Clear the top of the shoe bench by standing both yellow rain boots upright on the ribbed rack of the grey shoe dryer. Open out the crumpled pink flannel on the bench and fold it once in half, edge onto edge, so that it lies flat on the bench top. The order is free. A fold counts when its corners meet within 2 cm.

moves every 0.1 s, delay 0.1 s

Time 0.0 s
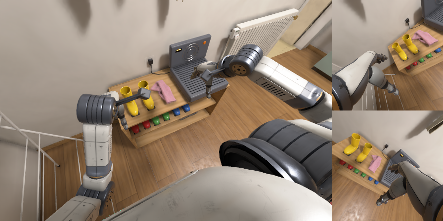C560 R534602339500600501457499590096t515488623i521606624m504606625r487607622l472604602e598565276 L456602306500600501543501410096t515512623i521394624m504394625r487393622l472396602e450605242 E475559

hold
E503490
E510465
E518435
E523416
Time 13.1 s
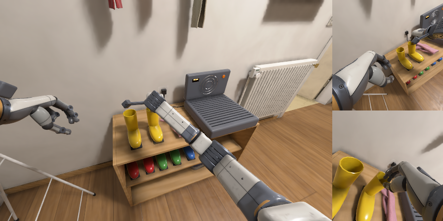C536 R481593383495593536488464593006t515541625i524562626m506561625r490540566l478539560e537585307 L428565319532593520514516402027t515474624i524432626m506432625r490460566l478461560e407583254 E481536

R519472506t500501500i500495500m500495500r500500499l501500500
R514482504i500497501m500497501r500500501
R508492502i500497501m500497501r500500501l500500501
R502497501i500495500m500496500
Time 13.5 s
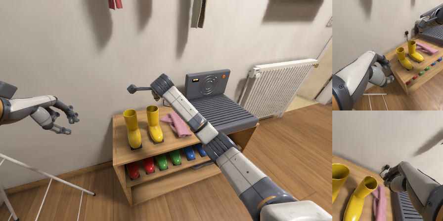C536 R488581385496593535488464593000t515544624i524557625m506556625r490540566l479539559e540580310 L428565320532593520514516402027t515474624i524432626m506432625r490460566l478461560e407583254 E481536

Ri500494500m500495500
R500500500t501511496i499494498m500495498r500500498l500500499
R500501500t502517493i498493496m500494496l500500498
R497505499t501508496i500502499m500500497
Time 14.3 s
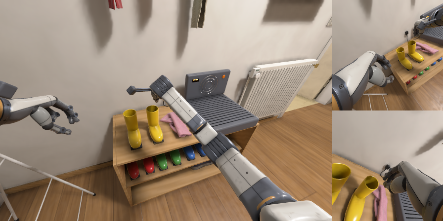C536 R486583385495593536488464593008t515538623i524560626m506561624r490540565l479539559e539581309 L428565319532593520514516402027t515474624i524432626m506432625r490460566l478461560e407583254 E481536

R491512498i500505500
R491511498
R492511499t500499500
R495507499
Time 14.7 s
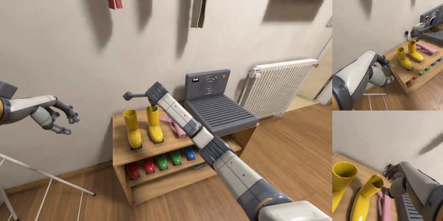C536 R482589384495593536488464593031t515523624i524570625m506570625r490540566l478539559e537583308 L428565319532593520514516402027t515474624i524432626m506432625r490460566l478461560e407583254 E481536

hold
hold
hold
R500509500t500505500i500495500m500495500
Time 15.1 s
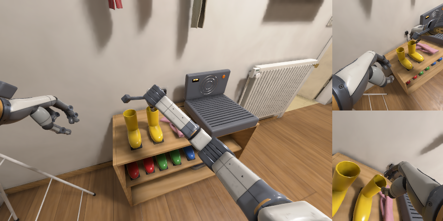C536 R481590384495593535488464593032t515523624i524570625m506570625r490540566l478539559e536584308 L428565319532593520514516402027t515474624i524432626m506432625r490460566l478461560e407583254 E481536

R500518500
R499524500t500505500i500495500m500495500
R499526499t500504499m500498499
R499524499t500510498i499495499m500496499r500501498l501500498
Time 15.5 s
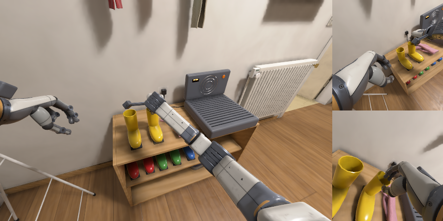C536 R480598384495593535488464593021t515528624i524565625m506565625r490540566l478539559e537587306 L428565319532593520514516402027t515474624i524432626m506432625r490460566l478461560e407583254 E481536

R499520500t500502500i500498500m500499500r499500500l501500500
R499512500t500505499i499497499m500497499r500500499l500500499
Rt500495501i500502500m500502500r500500501l500500501
Rm500502501r500500501
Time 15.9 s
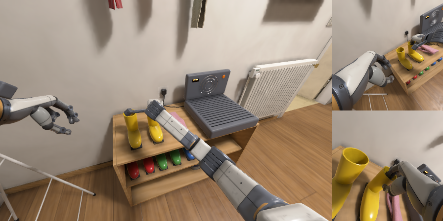C536 R480605384496593535488464593013t515534623i523562625m506562624r490540565l479539558e537591304 L428565319532593520514516402027t515474624i524432626m506432625r490460566l478461560e407583254 E481536

hold
Rt500503501i500497501m500496501
Rm500495500
Rt500505500i500495500m500494500
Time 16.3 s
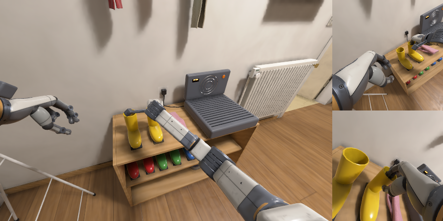C536 R480605384495593535488464593016t515531625i523562626m506562626r490540566l479539559e537591304 L428565319532593520514516402027t515474624i524432626m506432625r490460566l478461560e407583254 E481536

Rt500506500i500494500m500494500
Rt500506500i500494500m500494500
Ri500494500m500499500
R500500500t500506500i500499499m500500499
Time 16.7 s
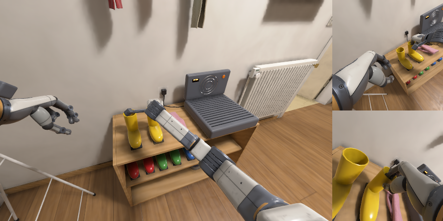C536 R480605384495593536488464593004t515538625i524557626m507556626r490540566l479539559e537591304 L428565319532593520514516402027t515474624i524432626m506432625r490460566l478461560e407583254 E481536

R500494499t500506498i499495498m499495498
R500484500t501517493i498490496m499489495r500500498l500500498
R500470501t503527486i497484493m499484492r500500497e500486509
R502460501t504530484i497485493m499485492l501500497
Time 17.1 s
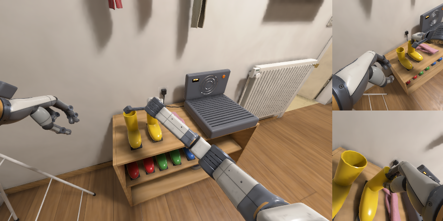C536 R480601384495593535488464593000t515540625i524554625m506554625r490540565l479539558e537589305 L428565319532593520514516402027t515474624i524432626m506432625r490460566l478461560e407583254 E481536

R510457502t504530485i496485494r500500497
R518458505r500500497l501501498
R520469505l500500498
R516479504r500500497l500500498
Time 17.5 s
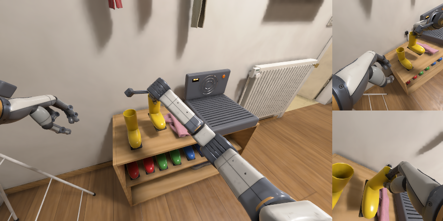C536 R485583385495593536488464593000t515541624i522553625m509552624r490540561l479540555e538581309 L428564319532593520514516402027t515474624i524432626m506432625r490460566l478461560e407583254 E481536

R509489502
Rt505530485r500501497l500501498
hold
hold
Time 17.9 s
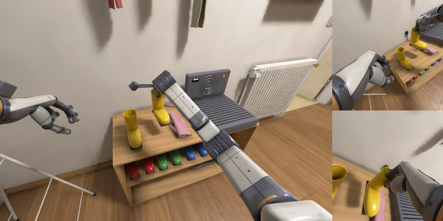C536 R488579386495593535488464593000t514541624i521553625m509552624r490540558l478540553e540579310 L428565319532593520514516402027t515474624i524432626m506432625r490460566l478461560e407583254 E481536

R511499503500501500500r500501498l500501498
R524498507500503500500
R538497510500504500500
R546496512500505500500r500502499
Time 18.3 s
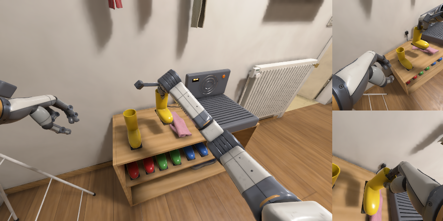C536 R495579388496593536490464593000t515541624i521553625m509552624r490541556l478541551e542579310 L428565319532593520514516402027t515474624i524432626m506432625r490460566l478461560e407583254 E481536

R552496513500506500500
R552496513500506500500
R552496513500506500500e526494497
R552496513500506500500
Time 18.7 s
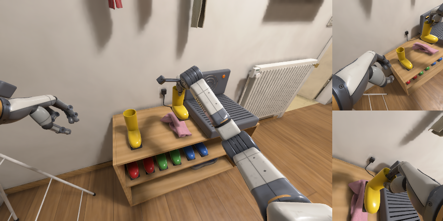C536 R517577394499593536498464593000t515541624i521553625m509552624r490543556l478542551e553579310 L428565319532593520514516402027t515474624i524432626m506432625r490460566l478461560e407583254 E481536

R553495513500506500500
R551496513500505500500
R552497513501506500500
R553498513501506500500
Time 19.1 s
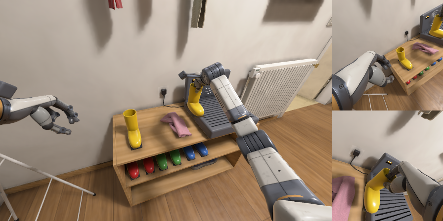C536 R540576400502594535506465593000t515541624i521553625m509552624r490543556l478542551e562576308 L428565319532593520514516402027t515474624i524432626m506432625r490460566l478461560e407583254 E481536

R552499513500506500500
R551500513500506499500t506530484i499487494m496487493
R552501513501506499500
R551502513501506500500
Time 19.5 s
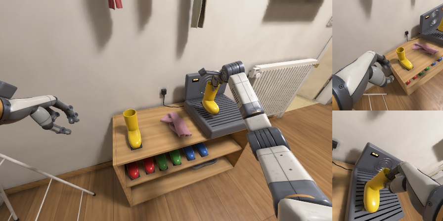C536 R563577406505594535514465593000t515541624i522552625m509552624r490543556l478542551e568572308 L428565319532593520514516402027t515474624i524432626m506432625r490460566l478461560e407583254 E481536

R551504512501506500500
R545508511500505499500t506530485i498488495m496486492
R530516507500503499500
R513522504
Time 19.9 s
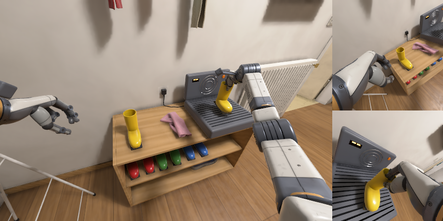C536 R583580412508594534521465591000t515541624i524553625m507553625r490543556l478542551e569565309 L428565319532593520514516402027t515474624i524432626m506432625r490460566l478461560e407583254 E481536

R503520501i497489495m498487493
R500513500
R500506500m501489495
R500504500500501500500i497488494m504493497
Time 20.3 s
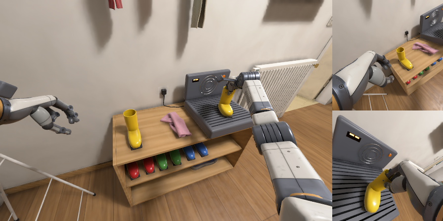C536 R585586412508593535521464591000t513541624i524553625m501552624r490543556l478542551e570567308 L428565319532593520514516402027t515474624i524432626m506432625r490460566l478461560e407583254 E481536

Ri496487494m503491496
Ri496486494m500487493
R500502500t506521490i497490496m499488494
Rt502507498i500496499m499496499
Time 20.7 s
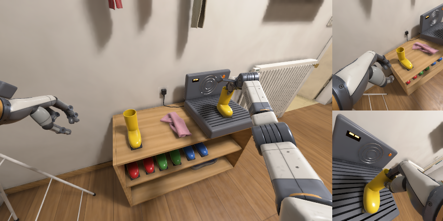C536 R585587412509593535522464591000t514543623i524554625m507554626r490543556l478542551e569567308 L428565319532593520514516402027t515474624i524432626m506432625r490460566l478461560e407583254 E481536

Rt500498500i501501500m499501500
Rt500497500i501503500m500503500
Rt500495500i501506500m500505500
Rt501483500i499512499m500513499r500498504l500499504
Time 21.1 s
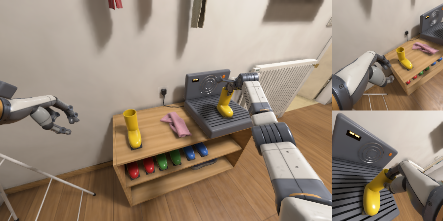C536 R585588412509593535522464591002t514540624i525557626m506557626r490543556l478542551e569567308 L428565319532593520514516402027t515474624i524432626m506432625r490460566l478461560e407583254 E481536

Ri499513499m500516498l500499503
Ri499509500r500498507l501498506
Rt501496500m500504500l500500503
Rm501499501l500500503
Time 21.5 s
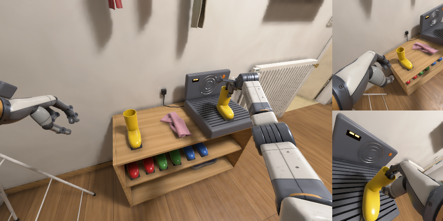C536 R585587412509593535522464591032t514524624i524570625m506573624r490541561l478540556e569567308 L428565319532593520514516402027t515474624i524432626m506432625r490460566l478461560e407583254 E481536

Rm501497501r500500502l500500502
Ri499500500r500500502
Rm500499500
Rr500500502l501500501
R500498500
R500489500
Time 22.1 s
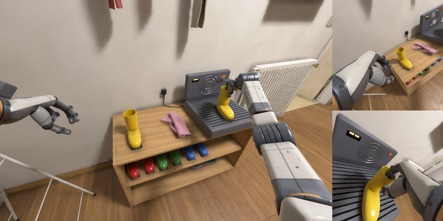C536 R585587412509593535522464591032t515524624i523570625m507570625r490540565l478540558e569567308 L428565319532593520514516402027t515474624i524432626m506432625r490460566l478461560e407583254 E481536

R499477500l500499501
R497466499
R493463498500499500500
R477472494500497500500
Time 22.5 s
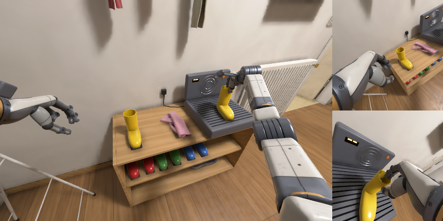C536 R584579412508593535522464591032t515524624i523570625m506570625r490540566l479539560e569563309 L428565319532593520514516402027t515474624i524432626m506432625r490460566l478461560e407583254 E481536

R460486490500496500500
R452499488499496500500e502518496
R450504487499495501500e499518496
R448506486500495501500e496518498
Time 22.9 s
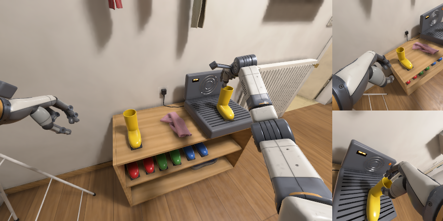C536 R570571408507593535517464592032t515524624i523570625m506570625r490540566l479539560e569566309 L428565319532593520514516402027t515474624i524432626m506432625r490460566l478461560e407583254 E481536

R448506486500495500500
R449507486499495500500
R449506486499495501500
R448506486499495500500
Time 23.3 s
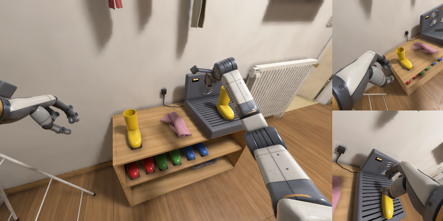C536 R548573402504593536511464593032t515524624i523570625m506570625r490540566l479539560e566572308 L428564319532593520514516402027t515474624i524432626m506432625r490460566l478461560e407583254 E481536

R449506486500495500500
R448505486500495500500
R448505486499495500500
R449505486500494500500
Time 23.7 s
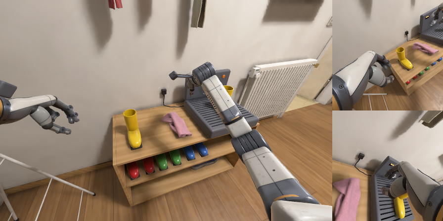C536 R526575395502593536504464593032t515524624i523570625m506570625r490540566l479539560e558577309 L428565319532593520514516402027t515474624i524432626m506432625r490460566l478461560e407583254 E481536

R450505486500494501500
R449505486500495501500
R449505486500495500500
R449505486500495500500e475499501
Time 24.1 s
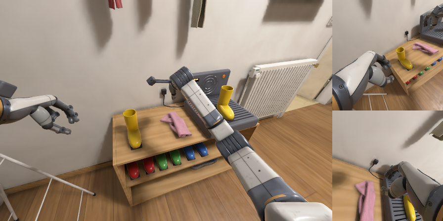C536 R504577389498593536497464593032t515524624i523570625m506570625r490540566l479539560e547579310 L428565319532593520514516402027t515474624i524432626m506432625r490460566l478461560e407583254 E481536

R449505486500495500500
R449505486500495500500
R449505486500495500500
R450505487500496500500
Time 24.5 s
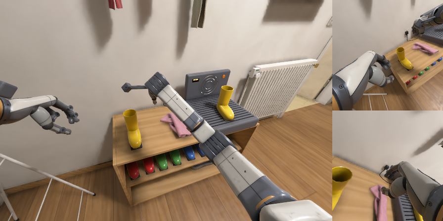C536 R481580382496593536490464593032t515524624i523570625m506570625r490540566l479539560e535579310 L428565319532593520514516402027t515474624i524432626m506432625r490460566l478461560e407583254 E481536

R450506486500495500500
R451510487500495500500
R456514488500496500500
R473520492500497501500
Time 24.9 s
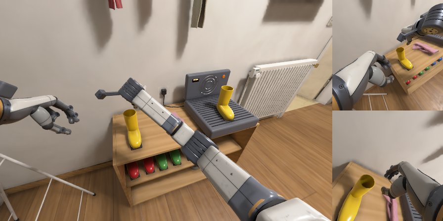C536 R460583376494593535483464592032t515524624i523570625m506570625r490540566l479539560e521577308 L428565319532593520514516402027t515474624i524432626m506432625r490460566l478461560e407583254 E481536

R491522497
R499515500 L500500500
R500505500
hold
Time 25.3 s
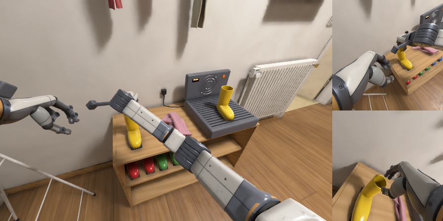C536 R453590374492593535481464592032t515524624i523570625m506570625r490540566l479539560e518580305 L428565319532593520514516402027t515474624i524432626m506432625r490460566l478461560e407583254 E481536

hold
R500508500t500504500i500495500m500495500
R500518500
R500525500i500495500m500495500e504510497
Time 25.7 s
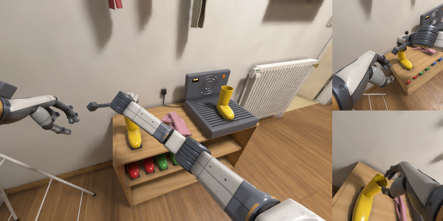C536 R453593374492593535481464592027t515525624i523568626m506568625r490540566l479539560e518580305 L428565319532593520514516402027t515474624i524432626m506432625r490460566l478461560e407583254 E481536

R499525499t500503501e504509497
R499523499t500504499i500497499m500497499r500500499l500500499
R500520500t500502500i500499500m500499500r499500500l500501500
R500511500
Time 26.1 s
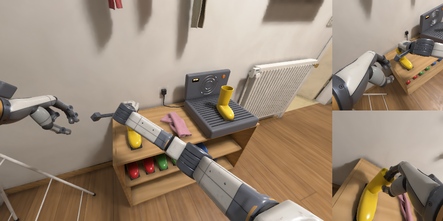C536 R452603374492593535481464592019t515530624i523563625m506564625r490540566l479539559e519585303 L428565319532593520514516402027t515474624i524432626m506432625r490460566l478461560e407583254 E481536

Rm500501500
hold
R500500500l500499500
Rt500504500i500495500m500496500
hold
Rt500504500i500494500m500496500l501500500
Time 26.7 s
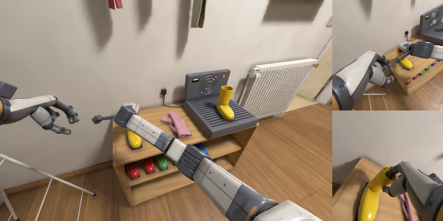C536 R452605374492593535481464592018t515530624i523563626m506564625r490540566l478539560e519586303 L428565319532593520514516402027t515474624i524432626m506432625r490460566l478461560e407583254 E481536

Rt500504500i500494500m500495500
Rt500504500i500494500
Rt500504500i500499499m500495500
Rt499504500m500501500
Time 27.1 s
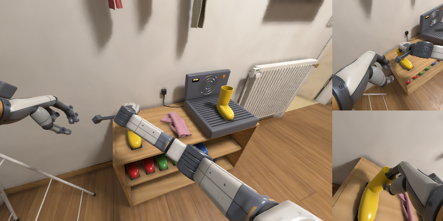C536 R452605374492593535481464592007t516535624i524557626m507558625r490540566l479539560e520586303 L428565319532593520514516402027t515474624i524432626m506432625r490460566l478461560e407583254 E481536

Rt499504500
Rt500504498i499497499m499496498
Rt502514494i498490497m499490496r500500498l500500498
Rt502519492i498487496m499487495r500500497l501500497
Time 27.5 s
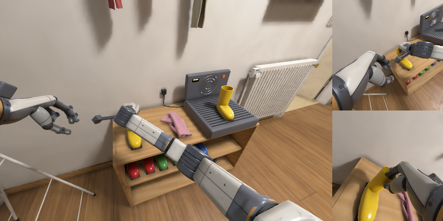C536 R452605374492593535481464592004t515539624i524557625m506558625r490540566l479539560e519586303 L428565319532593520514516402027t515474624i524432626m506432625r490460566l478461560e407583254 E481536

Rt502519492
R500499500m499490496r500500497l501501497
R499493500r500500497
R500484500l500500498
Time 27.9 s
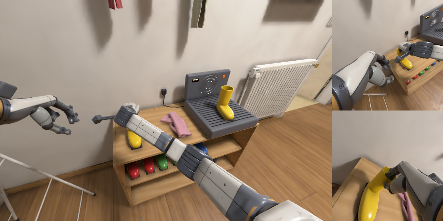C536 R452605374492593535481464592000t515540624i524555625m506555625r490540563l479539557e519586303 L428565319532593520514516402027t515474624i524432626m506432625r490460566l478461560e407583254 E481536

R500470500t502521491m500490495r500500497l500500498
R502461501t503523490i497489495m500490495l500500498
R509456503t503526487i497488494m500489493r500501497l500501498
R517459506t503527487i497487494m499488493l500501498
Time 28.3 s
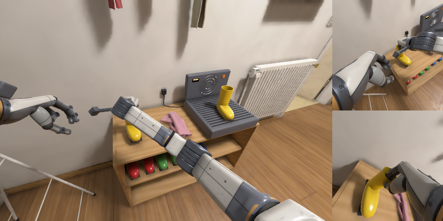C536 R453594374492593535481464592000t515540623i524554625m506554625r490540560l479540554e518581305 L428565319532593520514516402027t515474624i524432626m506432625r490460566l478461560e407583254 E481536

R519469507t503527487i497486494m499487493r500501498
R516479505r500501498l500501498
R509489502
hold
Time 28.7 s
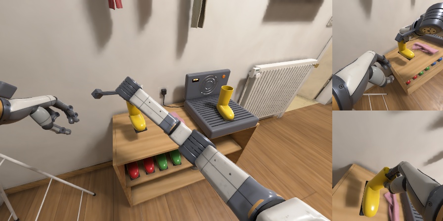C536 R460580376492593535481464592000t515541623i523554625m509553624r490541557l478541552e521576308 L428565319532593520514516402027t515474624i524432626m506432625r490460566l478461560e407583254 E481536

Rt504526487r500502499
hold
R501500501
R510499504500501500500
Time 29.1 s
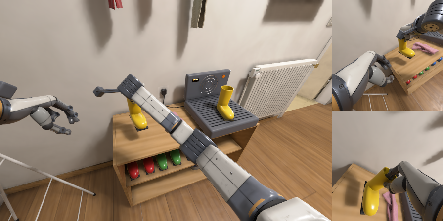C536 R461579377492593535481464592000t515541623i523553625m509553624r490543556l478541551e522576308 L428565319532593520514516402027t515474624i524432626m506432625r490460566l478461560e407583254 E481536

R522498507500503500500e515501504
R535497512500504500500e524502505
R544497515500505500500e528503505
R549497516500505500500
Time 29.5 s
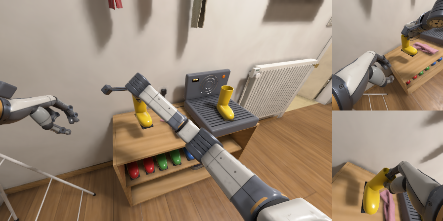C536 R469579380494593535485464592000t515541623i523553625m509553624r490543556l478541551e528576310 L428565319532593520514516402027t515474624i524432626m506432625r490460566l478461560e407583254 E481536

R550497517500506499500
R550496517500506499500
R549496517500505500500
R550497517500505500500t505526487m496487493
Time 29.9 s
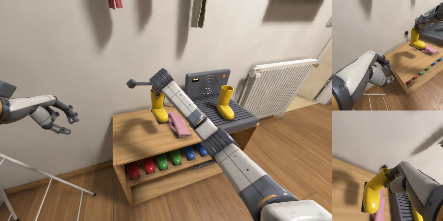C536 R491577388497593536492464593000t515541623i523553625m509553624r490543556l478541551e540577311 L428565319532593520514516402027t515474624i524432626m506432625r490460566l478461560e407583254 E481536

R550497517500506500500
R549497516500506500500
R550497516500506500500
R549498517500505500500
